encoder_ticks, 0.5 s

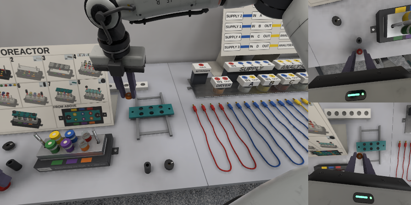R joints 121 21 -114 90 -73 80 92, 519 -114 146, 19 -11 -98, -49 -87 0, 24. L joints 94 59 -95 106 -89 87 -153, 447 288 35, 0 -1 -100, -34 -94 1, 32. Torso joints 253. Base. Head -25 43. Camera 145 -35 448, 67 -31 -68, -42 -91 0
3424,2288,753,3073,1213,2958,3094,24,3115,2716,963,3252,1041,3039,306,32,253,0,0,2048,1764,2533

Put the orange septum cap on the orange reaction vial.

3444,2094,825,3053,1272,2961,3172,0,3115,2715,962,3253,1039,3038,309,32,253,0,0,2048,1764,2532
